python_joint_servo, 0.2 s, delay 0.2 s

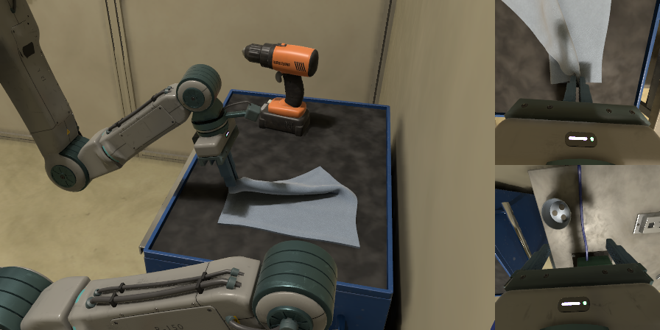R joints 48 0 68 0 -116 0, 725 -241 204, 0 0 -100, 0 -100 0, 110. L joints 14 -2 115 -3 -114 -5, 539 236 153, 26 2 -96, -6 -100 -4, 5. Torso joints 915. Camera 748 -546 770, -18 79 -59, 98 22 0
right.servo_j([0.839, 0.000, 1.183, -0.002, -2.019, 0.000])
right.gripper.move(0.110)
left.servo_j([0.247, -0.029, 2.012, -0.055, -1.987, -0.088])
left.gripper.move(0.005)
torso.move(0.915)

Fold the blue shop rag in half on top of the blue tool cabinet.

right.servo_j([0.839, 0.000, 1.184, -0.001, -2.019, 0.000])
left.servo_j([0.244, -0.050, 2.012, -0.095, -1.980, -0.109])
left.gripper.move(0.000)
